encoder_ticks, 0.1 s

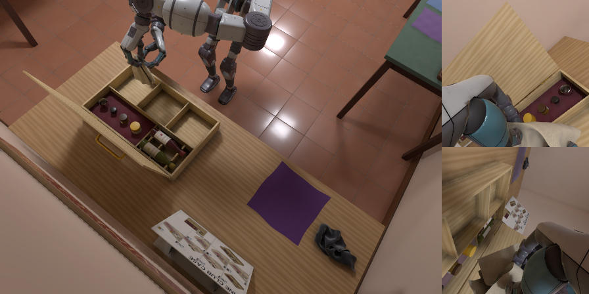R joints 70 37 -60 123 3 -52 -25, 747 5 1065, 96 -14 -26, 15 99 1, 20, tips 22 39 153, 30 79 154, 6 79 154. L joints 119 30 -87 98 59 -88 63, 799 37 1154, 0 17 -98, -100 2 0, 0, tips 21 -50 151, 30 -69 153, 6 -68 153. Torso joints 480. Base. Camera 1331 777 2197, -37 -18 -91, -59 81 8
2843,2470,1364,3447,2084,1460,1769,20,22,39,153,30,79,154,6,79,154,3404,2387,1055,3164,2716,1047,2764,0,21,-50,151,30,-69,153,6,-68,153,480,0,0,2048

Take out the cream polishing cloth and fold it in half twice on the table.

2843,2470,1364,3447,2084,1461,1769,17,21,40,153,30,76,154,6,77,154,3404,2387,1055,3164,2716,1047,2764,0,23,-56,149,30,-64,152,6,-68,152,480,0,0,2048
